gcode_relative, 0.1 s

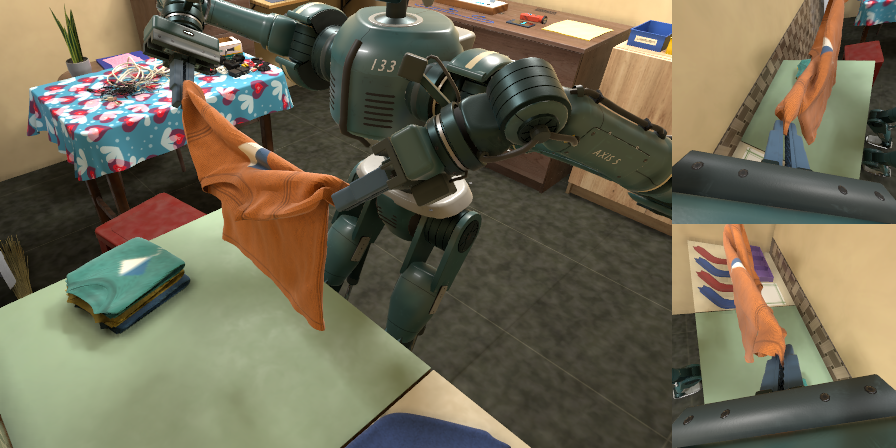R 443 -70 425, 48 63 -61, 86 -19 48, 3. L 438 310 427, 48 -63 -61, -86 -21 -46, 5. Base. Camera 747 640 738, -53 -59 -61, -75 67 -1

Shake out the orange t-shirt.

T1 G91 G1 X-8.9 Y-0.4 Z-4.1 A0.0 B0.5 C0.4 S2.9
T2 G91 G1 X-8.9 Y1.0 Z-5.2 A-0.1 B0.7 C-0.2 S3.0
